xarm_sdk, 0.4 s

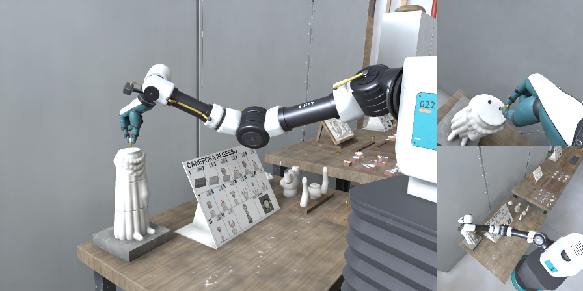R 456 -728 349, 2 -3 -100, 42 -91 4, 0, tips 15 37 124, 16 55 125, 6 45 63, -10 43 56, -22 41 51. Base. Camera 781 361 585, -50 -84 -22, -86 51 1
arm.set_servo_cartesian([456.2, -728.2, 349.0, 177.7, -0.5, 25.1])
arm.set_gripper_position(0)
arm.move_thumb(14.8, 36.9, 124.1)
arm.move_index(16.2, 55.1, 125.1)
arm.move_middle(6.4, 45.0, 63.1)
arm.move_ring(-10.1, 43.1, 56.1)
arm.move_little(-21.9, 41.5, 51.2)
base.move(0.0, 0.0, 0.0)

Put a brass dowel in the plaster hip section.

arm.set_servo_cartesian([456.6, -727.3, 337.5, 177.9, -0.8, 25.1])
arm.set_gripper_position(3)
arm.move_thumb(15.9, 44.4, 121.2)
arm.move_index(17.3, 46.8, 122.2)
arm.move_middle(6.4, 44.9, 63.0)
arm.move_ring(-10.2, 43.3, 55.8)
arm.move_little(-21.5, 41.5, 51.3)
base.move(-0.1, 0.0, 0.0)
